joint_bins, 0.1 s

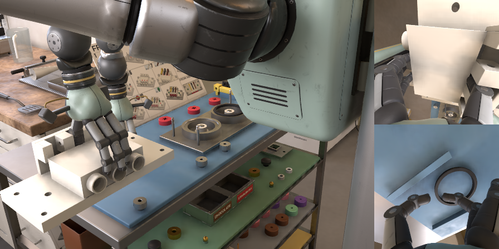R joints 90 0 -120 58 -63 22 2, 596 -10 36, -9 5 -99, -86 49 10, 21, tips 0 -21 129, 23 102 129, 0 18 131, -23 103 129. L joints 115 47 -118 129 -74 16 -11, 380 219 179, -15 0 -99, 99 -1 -15, 116, tips 0 64 146, 23 -53 147, 0 -70 147, -23 -53 147. Torso joints 855. Base. Camera -230 630 566, 61 -68 -42, -75 -66 -4

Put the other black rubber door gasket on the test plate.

126 127 127 126 129 127 128 43 128 128 128 128 128 128 128 128 128 128 128 128 128 128 128 128 128 128 128 205 128 128 128 128 128 128 128 128 128 128 128 128 128 128 128 128
